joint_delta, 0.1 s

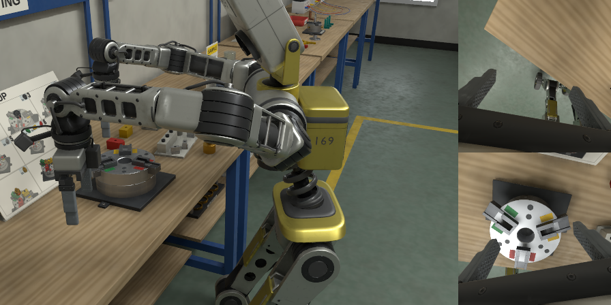R joints 93 32 -76 88 -88 106 -123, 480 -143 180, 0 0 -100, 0 -100 0, 110. L joints -39 129 42 91 120 -86 26, 452 335 218, 0 0 -100, 0 -100 0, 110. Torso joints 396. Base. Camera 210 1190 725, -4 -90 -43, -100 4 2

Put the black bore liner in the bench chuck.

R510550475543517481524500 L499500500501499501501500 T501 B500500500
